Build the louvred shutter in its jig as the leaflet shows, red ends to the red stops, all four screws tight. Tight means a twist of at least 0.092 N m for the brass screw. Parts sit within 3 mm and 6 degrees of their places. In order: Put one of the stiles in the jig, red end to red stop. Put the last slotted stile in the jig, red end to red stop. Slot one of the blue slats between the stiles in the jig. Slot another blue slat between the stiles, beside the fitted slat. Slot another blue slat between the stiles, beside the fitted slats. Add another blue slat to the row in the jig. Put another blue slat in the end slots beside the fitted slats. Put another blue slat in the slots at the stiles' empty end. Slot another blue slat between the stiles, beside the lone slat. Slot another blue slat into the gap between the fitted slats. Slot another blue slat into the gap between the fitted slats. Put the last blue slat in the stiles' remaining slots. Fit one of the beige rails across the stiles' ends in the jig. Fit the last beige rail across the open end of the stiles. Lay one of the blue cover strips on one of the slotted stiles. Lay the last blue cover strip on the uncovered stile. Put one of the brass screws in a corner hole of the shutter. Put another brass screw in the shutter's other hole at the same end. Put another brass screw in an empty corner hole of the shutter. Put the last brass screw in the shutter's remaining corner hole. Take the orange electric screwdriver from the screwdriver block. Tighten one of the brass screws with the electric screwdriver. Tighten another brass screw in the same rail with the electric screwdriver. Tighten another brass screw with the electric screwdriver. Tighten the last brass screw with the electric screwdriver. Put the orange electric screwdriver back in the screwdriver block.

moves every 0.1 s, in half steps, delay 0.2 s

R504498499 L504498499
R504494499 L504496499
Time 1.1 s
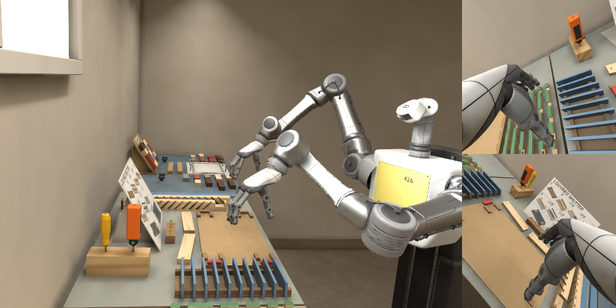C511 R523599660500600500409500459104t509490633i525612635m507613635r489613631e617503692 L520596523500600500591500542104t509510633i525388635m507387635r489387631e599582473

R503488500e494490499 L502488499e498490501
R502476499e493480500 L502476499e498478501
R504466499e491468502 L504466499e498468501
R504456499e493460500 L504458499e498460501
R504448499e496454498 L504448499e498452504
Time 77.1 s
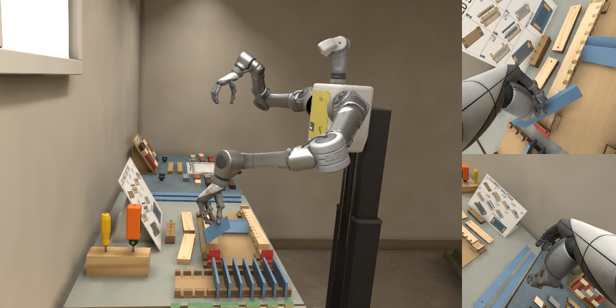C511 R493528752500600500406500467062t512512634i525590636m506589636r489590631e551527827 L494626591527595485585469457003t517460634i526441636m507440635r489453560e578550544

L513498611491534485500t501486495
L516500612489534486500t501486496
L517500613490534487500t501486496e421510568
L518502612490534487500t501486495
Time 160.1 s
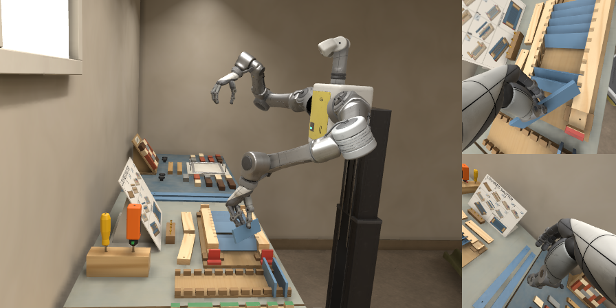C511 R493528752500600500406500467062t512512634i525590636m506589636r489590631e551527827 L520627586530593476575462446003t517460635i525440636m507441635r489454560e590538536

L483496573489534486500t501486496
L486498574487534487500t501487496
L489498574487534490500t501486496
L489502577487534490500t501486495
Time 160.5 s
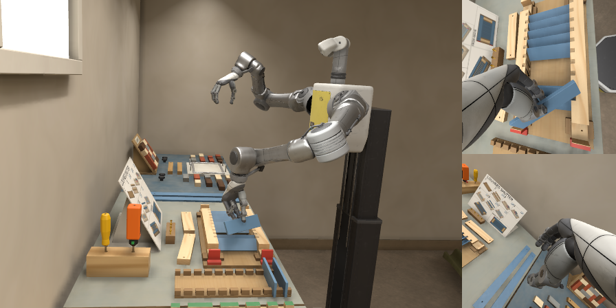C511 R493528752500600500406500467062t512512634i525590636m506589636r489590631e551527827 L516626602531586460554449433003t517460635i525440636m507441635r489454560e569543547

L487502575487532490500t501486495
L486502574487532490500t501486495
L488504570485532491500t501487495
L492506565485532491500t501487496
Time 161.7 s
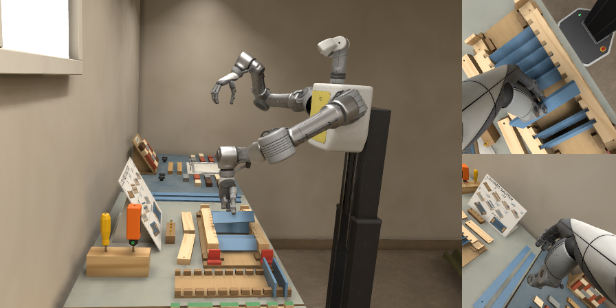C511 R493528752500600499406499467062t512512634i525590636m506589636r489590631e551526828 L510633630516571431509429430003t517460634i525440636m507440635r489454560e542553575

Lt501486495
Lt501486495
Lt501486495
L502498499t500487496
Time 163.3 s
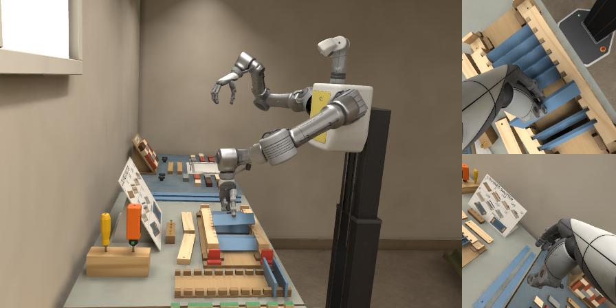C511 R493528752500600499406499467062t512512634i525590636m506589636r489590631e551527828 L510635629517572433509431428003t517460634i525441636m507441635r489454560e544554573

L501510492501502502500t500486496
L501512492t500486495
L505510491498504504500t500486495
L508508491499506506500t500486495
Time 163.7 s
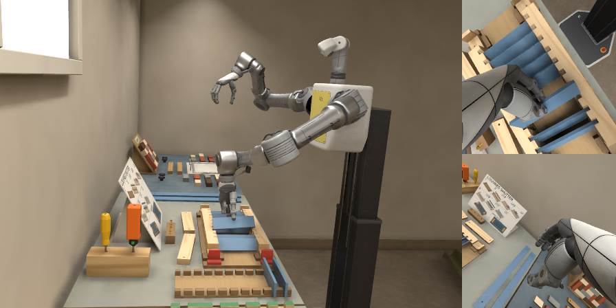C511 R493528752500600499406499467062t512512634i525590636m506589636r489590631e551527828 L510637627516573433508432427003t517460635i525440636m507441635r489454560e545555572

L508506491500506507500t500487496
L507506490499504506500t500487496
L507504492500502503500t500487496
Lt500486496
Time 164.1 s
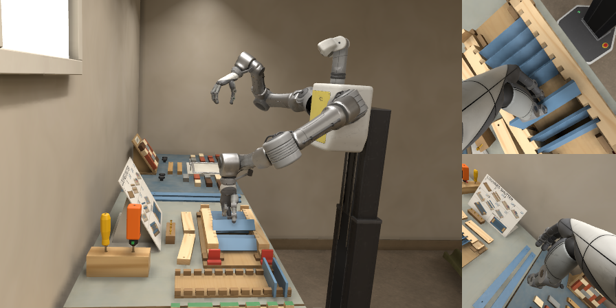C511 R493528752500600499406499467062t512512634i525590636m506589636r489590631e551527828 L511639625511573433508432427003t517460635i525440636m507441635r489454560e547555570

Lt500486495
Lt500486495
Lt500486495
L503500498t500487496
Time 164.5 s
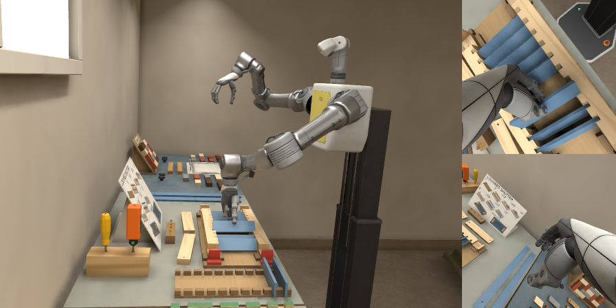C511 R493528752500600499406499467062t512512634i525590636m506589636r489590631e551527828 L511639625510573432508432428003t517460635i525440636m507441635r489454560e547555570

L502504493501502502500t500487496
L503512485502502503500t500487496
L503518478t500486495
L505524474t500486495
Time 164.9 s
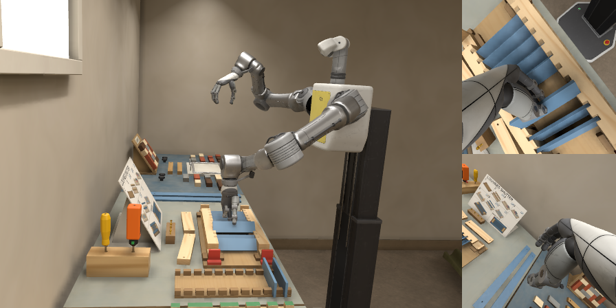C511 R493528752500600499406499467062t512512634i525590636m506589636r489590631e551527828 L511641624509573433508432427004t517460635i525441636m507441635r489454560e548556569

L506526472t500486495i499506498
L507524477t500486495
L505518481t500486495
L503510488t500486495
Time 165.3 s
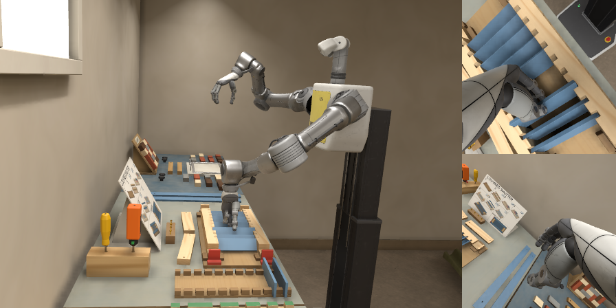C511 R493528752500600499406499467062t512512634i525590636m506589636r489590631e551527828 L512646618509574433508432427004t517460635i526441636m507441635r489454560e551557567

Lt500486495
L502500499501500502500t500486496
Lt500486496
Lt500486496
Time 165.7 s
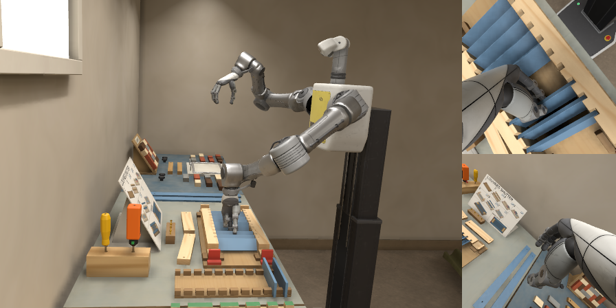C511 R493528752500600499406499467062t512512634i525590636m506589636r489590631e551527828 L512647617509574433508433427004t517460634i526441636m507441635r489454560e552558566

Lt500493498i499503499m500503499
L501498502t500500499i499500500m500501500
Lt500501500i500499500m500499500
hold
L501494502t500500499i501499500m500499500e491490502
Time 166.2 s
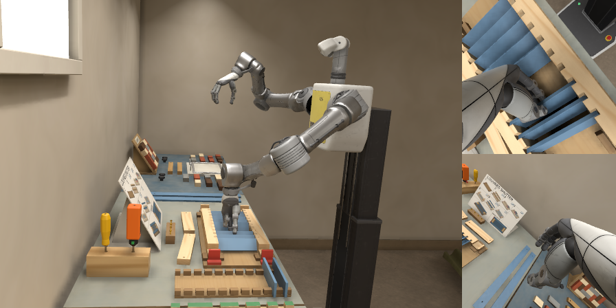C511 R493528752500600499406499467062t512512634i525590636m506589636r489590631e551527828 L512647617509574433509433426006t516463635i525440636m507440636r489454560e552558566

L501488504i500498500m500498500e490490503
L500478510t499504500i500495500m500495500r500500501
L501466517t499506500i500492500m500492500r500502505
L501458517503496500500t499504500i500494500r500503507
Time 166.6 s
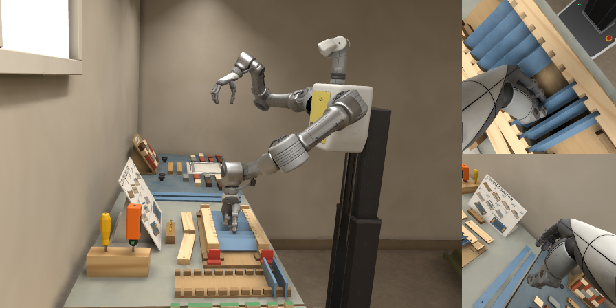C511 R493528752500600499406499467062t512512634i525590636m506589636r489590631e551527828 L512645619508574433509433426010t516464634i526437636m507437636r489454560e551556566

L503456510506490501500r500502507
L508464491507484502500r500501506
L514474472508478504500
L519482453512472506500r500500502
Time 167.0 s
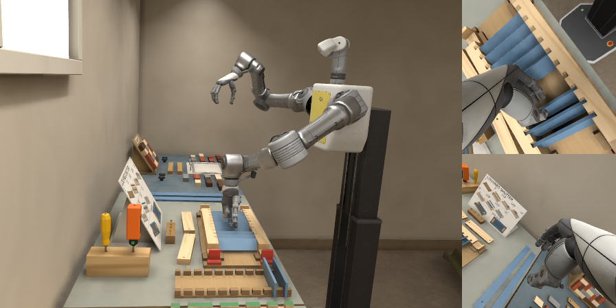C511 R493528752500600499406499467062t512512634i525590636m506589636r489590631e551527828 L512637621512576436514435425020t516468634i526432636m507431636r489457569e551553564

L519486440515468506500
L522488433515466506500
L519488433515466506500
L518492435513466507500
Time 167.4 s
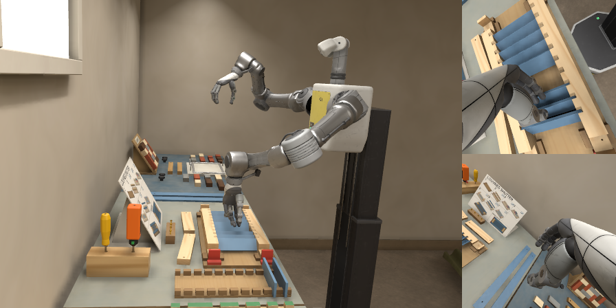C511 R493528752500600499406499467062t512512634i525590636m506589636r489590631e551527828 L516634610521582447532443424021t516468634i526431636m507431636r489457571e563549553

L520496437513466507500
L521498436513466507500
L522498433512468509500
L523498432510468510500
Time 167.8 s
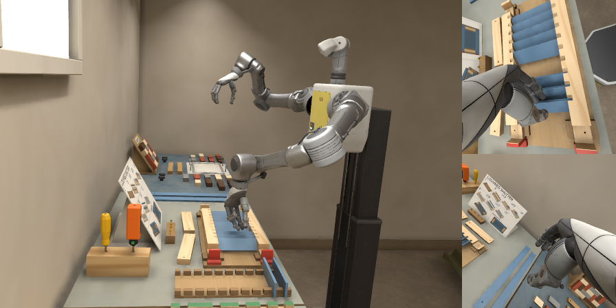C511 R493528752500600499406499467062t512512634i525590636m506589636r489590631e551527828 L520633598528588462553453430021t516468634i526431636m507431636r489457571e577545543

L524496433510466513500
L526494435510466513500
L528496435510466513500
L526498435510468513500
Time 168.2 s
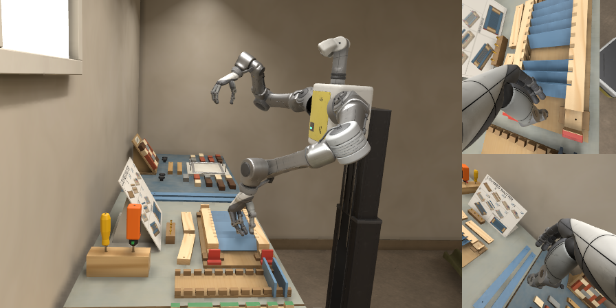C511 R493528752500600499406499467062t512512634i525590636m506589636r489590631e551527827 L524633585528593475572462441021t516468634i526431636m507431636r489457571e593539536

L523500432508466514500
L522500433508466514500
L526502435507466515500
L527502436505468516500
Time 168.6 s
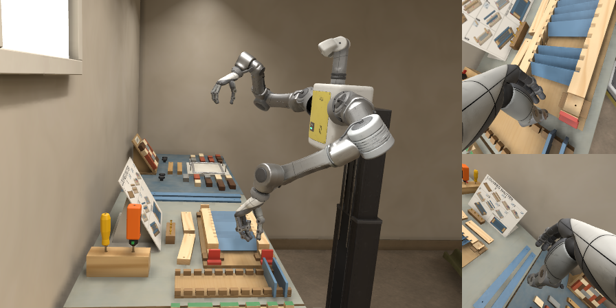C511 R493528752500600499406499467062t512512634i525590636m506589636r489590631e551527827 L528633574525596486585472456021t516468634i526431636m507431636r489457571e603535533

L527504436504468515500
L525502438502468516500
L525504440502466516500
L525504440502466516500
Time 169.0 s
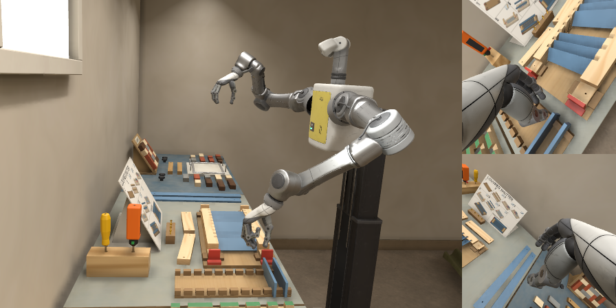C511 R493528752500600499406499467062t512512634i525590636m506589636r489590631e551527827 L533634559515599495596484479021t516468634i526431636m507431636r489457571e618530532

L525504440502466516500
L524506446501470514500
L522512453500474513500e546532510
L516518465500480510500e536536510
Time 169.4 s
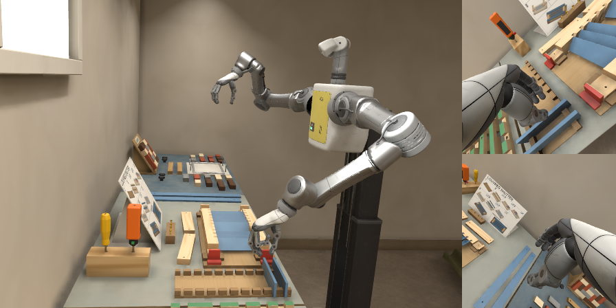C511 R493528752500600499406499467062t512512634i525590636m506589636r489590631e551527827 L537635549507600499600493499021t516468634i526431636m507431636r489457571e627532532

L510524474499486508500e526540510
L506524485499492506500e515536509
L504518495e505526506
L502510499e500514503
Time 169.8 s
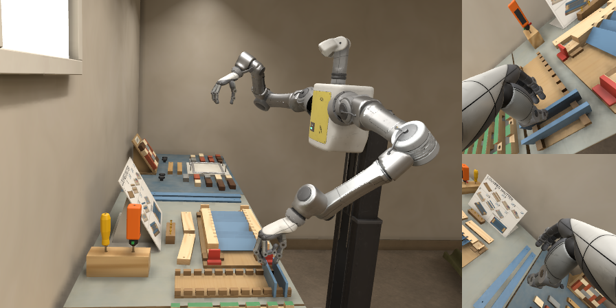C511 R493528752500600499406499467062t512512634i525590636m506589636r489590631e551527827 L539639542500600500599500512021t516468634i526431636m507431636r489457571e636539535

L503504500e498508501
Le498506501
hold
hold
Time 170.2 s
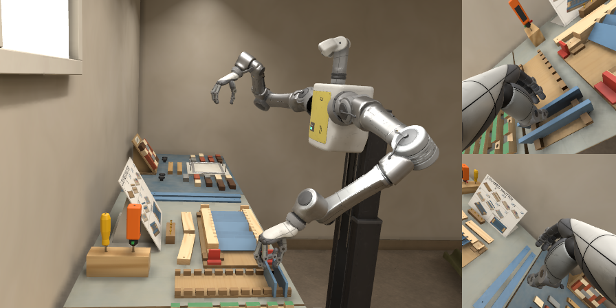C511 R493528752500600500406500467062t512512634i525590636m506589636r489590631e551527827 L539641541500600500599500513021t516468634i526431636m507431636r489457571e637541535

hold
L501498502
hold
L501498504
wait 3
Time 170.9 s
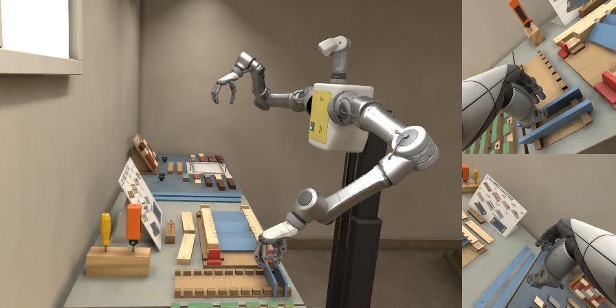C511 R493528752500600500406499467062t512512634i525590636m506589636r489590631e551527827 L539641542500600500599500513021t516468634i526431636m507431636r489457571e637542535

L500504500
L500512500
L500522500
L500524500
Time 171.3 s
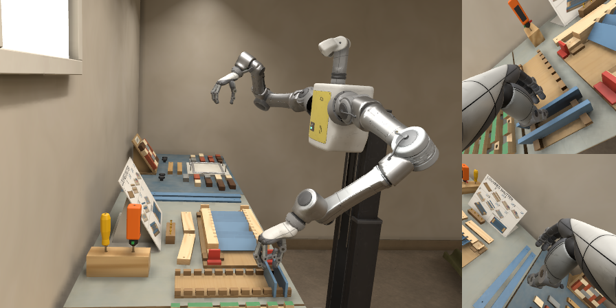C511 R493528752500600500406499467062t512512634i525590636m506589636r489590631e551527827 L539642542500600500599500513021t516468634i526431636m507431636r489457571e636543535

L500522500
L500514500499500498500
L501506502
hold
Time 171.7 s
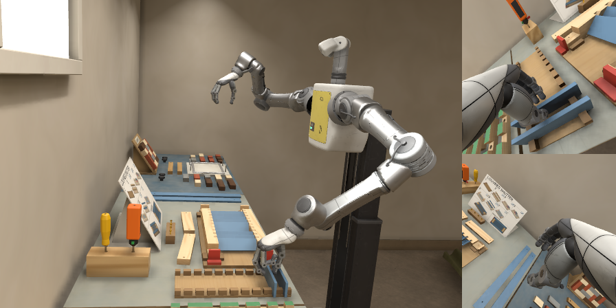C511 R493528752500600500406499467062t512512634i525590636m506589636r489590631e551527827 L539647541500600500599500513021t516468634i526431636m507431636r489457571e636547536

hold
Lt500499500i500502500m500503500
Lt501496501i500506500m500506500
L501496502m500506500
Lt501495500i500506500m500506500
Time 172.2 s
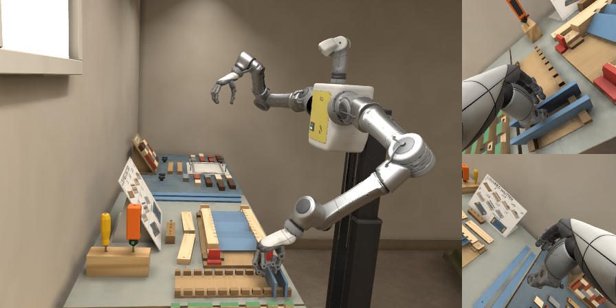C511 R493528752500600500406499467062t512512634i525590636m506589636r489590631e551527827 L539647541501600500599499513018t516467634i526433636m507433636r489457571e636547536

Lt501493500i500506500m500506500
Li500506500m500506500
L504490502t500498499i500502499m500502499
L504482502t501493497i499503498m499503497r500500499
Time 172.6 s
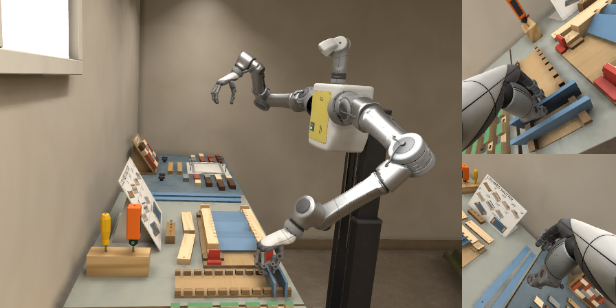C511 R493528752500600500406499467062t512512634i525590636m506589636r489590631e551527827 L539647541501600500599499513005t516462636i526440636m507441637r489457571e636547536

L502464503t501487495i498504497m499505496r500500497
L502450506t502485495i498506498m499506497
L498438514500504497500t501487496r500500497
L493436523501510494500t501487496r500500497
